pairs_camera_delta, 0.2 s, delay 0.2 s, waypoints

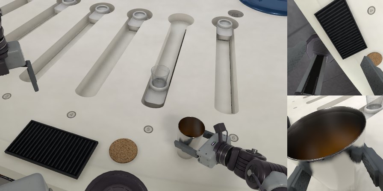R 138 137 884, -67 -24 70, 71 -49 51, 74. L -353 -10 720, -2 71 71, 91 -29 31, 104. Camera 797, 2 -70 -71

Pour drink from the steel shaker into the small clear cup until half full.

R: position x=-5 y=-32 z=-17 rotation rx=-0.1 ry=-0.4 rz=-0.1 grip=-10 | L: position x=+0 y=+0 z=+0 rotation rx=+0.1 ry=+0.0 rz=+0.0
